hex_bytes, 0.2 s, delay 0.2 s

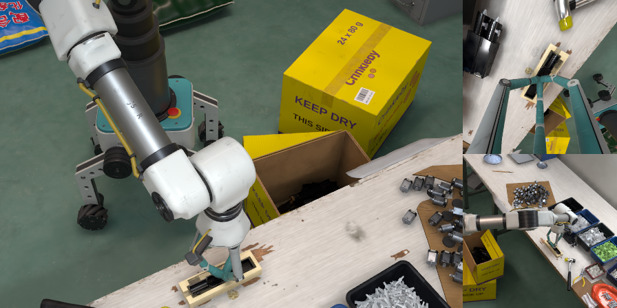R -15 932 514, 0 100 0, -47 0 88, 0, tips 0 -4 200, 4 3 200, -5 3 200. Base. Camera 1700, 0 76 65, 100 0 0

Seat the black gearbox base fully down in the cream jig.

7E282B6CC800800800CB580060283F9E391C85862191784F800800800
